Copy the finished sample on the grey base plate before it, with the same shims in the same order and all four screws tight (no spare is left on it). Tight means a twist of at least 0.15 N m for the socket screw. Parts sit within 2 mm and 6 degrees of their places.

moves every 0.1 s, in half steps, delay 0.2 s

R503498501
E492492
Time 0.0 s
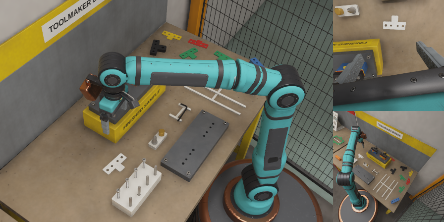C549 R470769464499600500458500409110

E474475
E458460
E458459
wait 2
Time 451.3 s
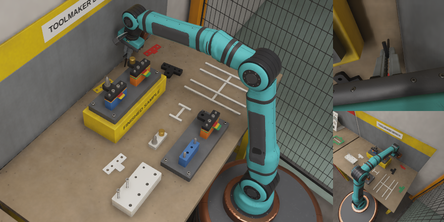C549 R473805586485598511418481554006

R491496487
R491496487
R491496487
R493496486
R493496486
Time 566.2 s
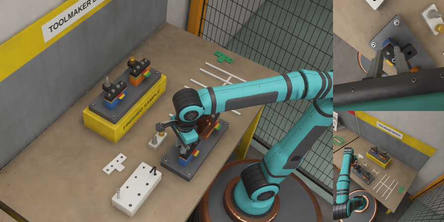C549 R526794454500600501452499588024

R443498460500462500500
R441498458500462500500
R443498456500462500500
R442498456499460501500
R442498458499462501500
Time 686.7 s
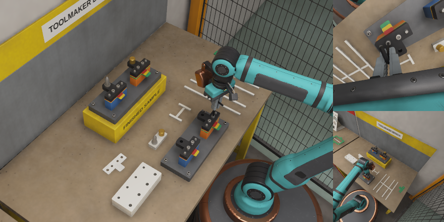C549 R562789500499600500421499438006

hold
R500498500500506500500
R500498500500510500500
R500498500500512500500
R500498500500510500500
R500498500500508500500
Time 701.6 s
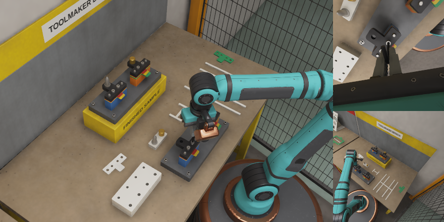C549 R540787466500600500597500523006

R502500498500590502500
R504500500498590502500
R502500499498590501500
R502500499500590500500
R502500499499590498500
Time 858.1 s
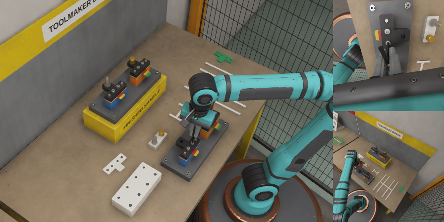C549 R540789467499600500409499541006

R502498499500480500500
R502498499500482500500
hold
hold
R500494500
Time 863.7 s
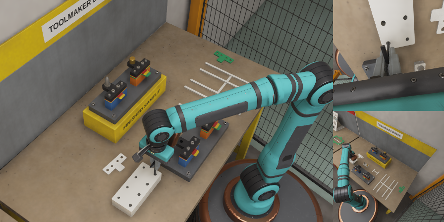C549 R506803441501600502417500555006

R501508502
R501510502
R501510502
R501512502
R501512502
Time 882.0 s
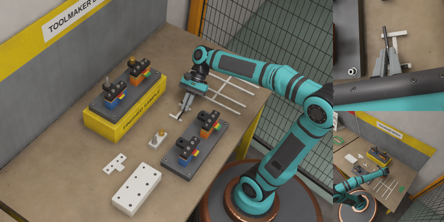C549 R536820523469577445412499548006

hold
R502502499
hold
R502502499
hold
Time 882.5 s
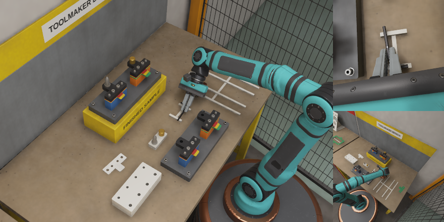C549 R536821523469577445412499548006

hold
R502500499
R503502501
hold
hold
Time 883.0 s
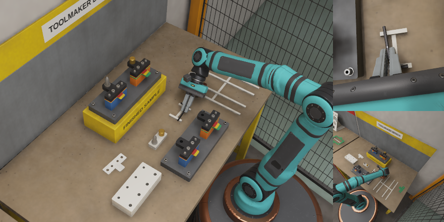C549 R536822523469577445412499548006

R502498499
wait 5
R501498497
R500500496
R499500494
R500502496
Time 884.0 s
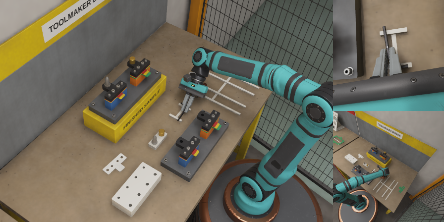C549 R536822523469577445412499548006

hold
R499502498
R499502498
hold
R502498499
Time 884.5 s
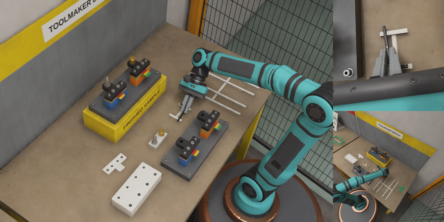C549 R536823523469577444412499548006

hold
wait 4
R502498499500500500514
hold
hold
hold
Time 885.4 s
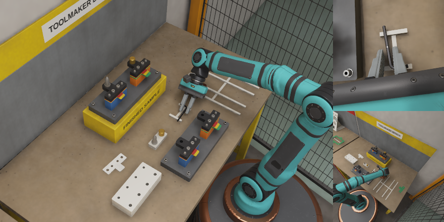C549 R536823523469577444412499548020

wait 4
R502492499
R502482499
R503470501
R504466503
R503472501
hold
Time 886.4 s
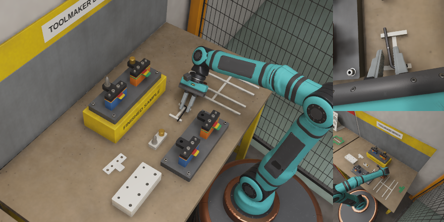C549 R536819523469577445412499548020

hold
R502498499
hold
R502498499500500500516
R500492496504500498500
R495484491507502496500
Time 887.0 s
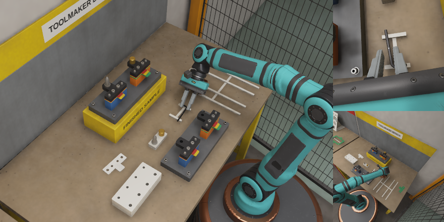C549 R536817523469577445412499548022

R490474485514502492500
R483464482519504489500
R475456472523504485500
R469454462527504483500
R462464446531504482500
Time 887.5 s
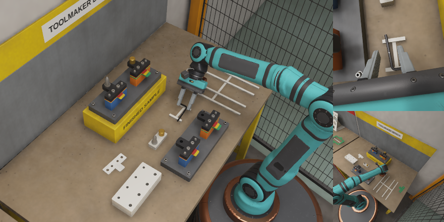C549 R534812521472583452413500550036

R457476435533504481500
R453488428534504480500
R454494427533506481500
R455494429532504483500
R456494433530504484500
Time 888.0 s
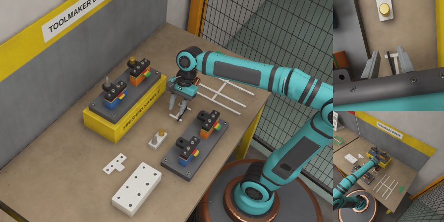C549 R525807508486596475415501552036

R462502439526504486500
R467512448522504486500
R474518460515502490500
R480522470510502493500
R488518479507500496500
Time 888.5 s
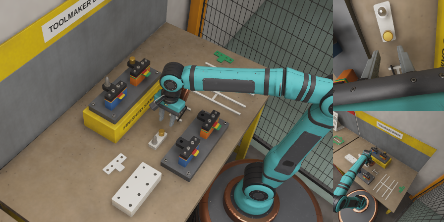C549 R516808494497600497417500555036

R493514486
R497506492502500499500
R499502496
hold
hold
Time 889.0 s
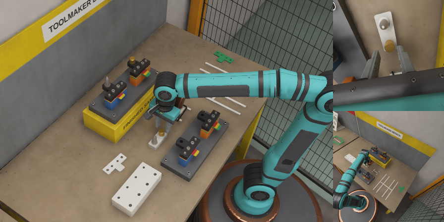C549 R513811490500600501417500555036

hold
R498502501
R497506502
R497512502
R498512501
R500512500
R501510502
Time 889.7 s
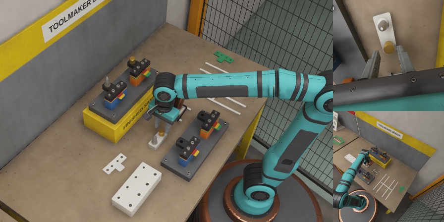C549 R512813491500600501417500556036

R501510502
R501510502
R500510500
R500512500
R500512500
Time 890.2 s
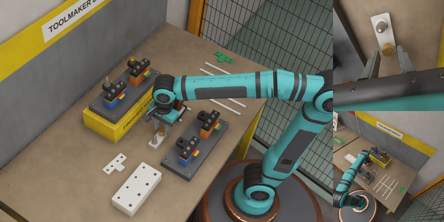C549 R512815491500600501417500556036

R501512502
R501510502
R502508499
R502506499
hold
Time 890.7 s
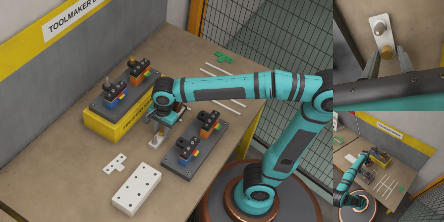C549 R512818491500600501417500556036

hold
hold
R503498498
R505498497
hold
hold
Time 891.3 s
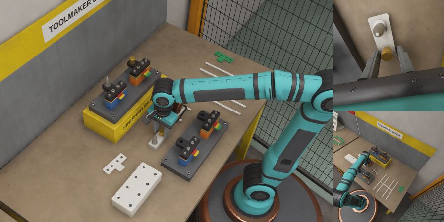C549 R512820491500600501417500556036

hold
R502498499500500500464
hold
hold
hold
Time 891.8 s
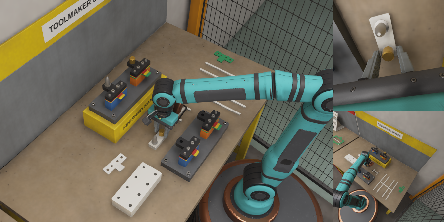C549 R512819491500600501417500556025

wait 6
R502496499
R502492499
R502488499
R501484502
R501484502
R503484501
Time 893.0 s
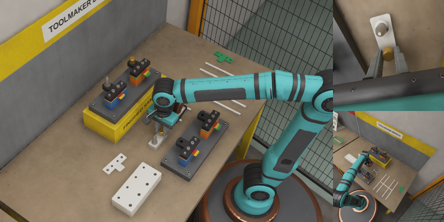C549 R512818491500600501417500556023

R502486499
R503486501
R503486501
R503486498
R502486496
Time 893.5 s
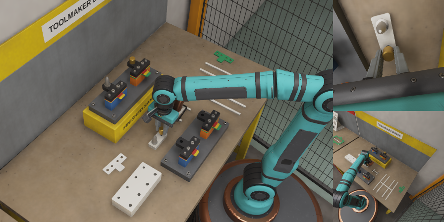C549 R512816491500600501417500556023

R502484496
R502486499
hold
hold
hold
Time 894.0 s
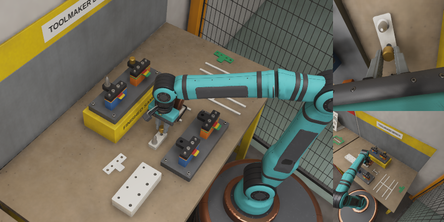C549 R512813490500600501417500556023

R506488501
R508476502
R514456503
R519442504
R527426504
R535418506
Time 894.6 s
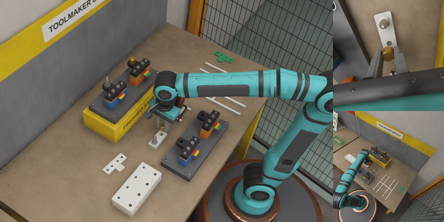C549 R513810491500600501417500556023

R552428513
R570446518
R587468522
R594484522
R595492523
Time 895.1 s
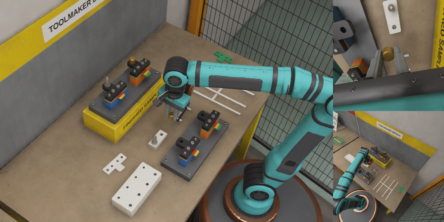C549 R522795493500600501417500556023

R592498523
R583498524
R573502523
R558504519
R545510513
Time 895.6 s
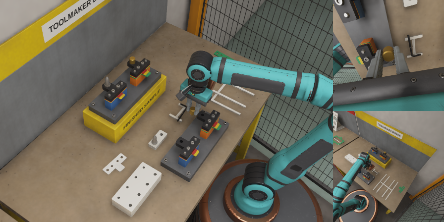C549 R542793498500600500417500556023

R532510508
R518508505
R508504502
hold
hold
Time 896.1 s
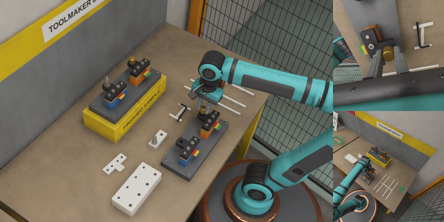C549 R552795501500600501417500556023

hold
R501500502
R499504503
R498506504
R499506503
R498504501
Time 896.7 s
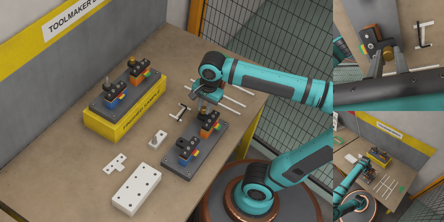C549 R552796502500600501417500556023

R500502500
R499502498
hold
hold
hold
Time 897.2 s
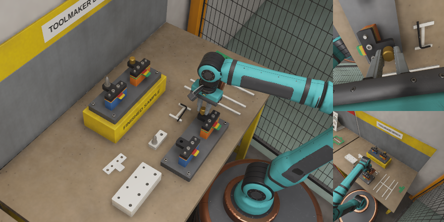C549 R551797502500600501417500556023

hold
R502500499
R504500499
R504502499
R503502498
R502502499
R502502499
R502502499
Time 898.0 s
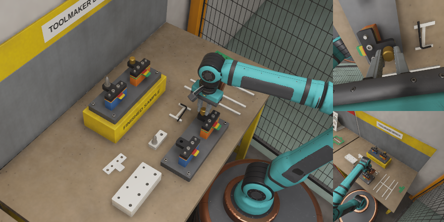C549 R552798502500600501417500556023

R502504499
R502504499
R502504499
R502504499
R503504501
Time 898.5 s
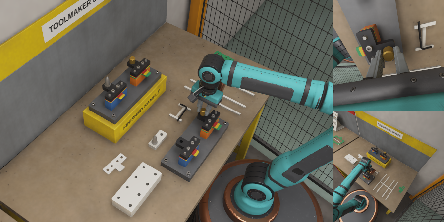C549 R552799502500600501417500556023

R503504501
hold
R502502499
R502502499
R502504499
